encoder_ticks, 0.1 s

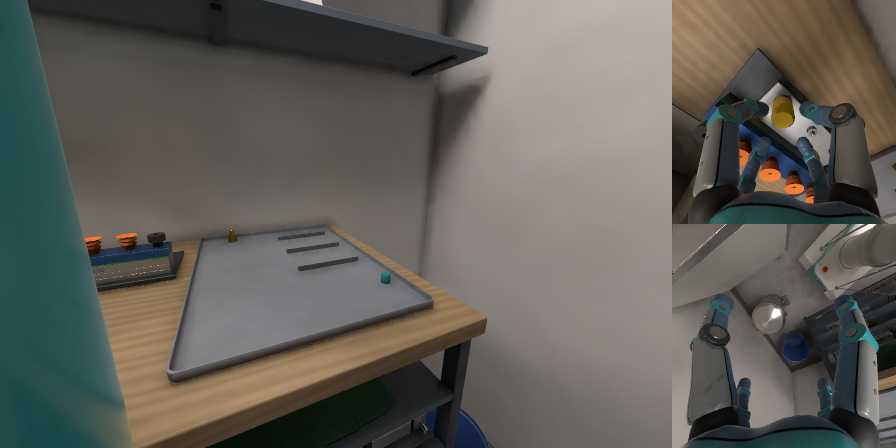R joints 85 54 -69 104 -83 92 158, 447 -180 1043, 0 0 -100, 0 100 0, 126, tips 0 -73 123, 72 0 123, 0 72 123, -72 0 123. L joints 93 143 -126 72 111 -71 -165, -1 794 975, 1 1 -100, 26 96 1, 49, tips 0 31 123, 31 0 123, 0 -31 123, -31 0 123. Torso joints 474. Base. Head 50 15. Camera 136 72 1116, 62 74 -26, 77 -64 0
3021,2657,1260,3226,1099,3097,3844,126,0,-73,123,72,0,123,0,72,123,-72,0,123,3102,3674,617,2873,3308,1239,165,49,0,31,123,31,0,123,0,-31,123,-31,0,123,474,0,0,2048,2616,2219

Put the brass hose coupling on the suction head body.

3021,2657,1260,3225,1099,3097,3844,126,0,-73,123,72,0,123,0,72,123,-72,0,123,3058,3675,689,2903,3304,1218,236,41,0,26,122,24,0,121,0,-24,121,-24,0,121,474,0,0,2048,2616,2219
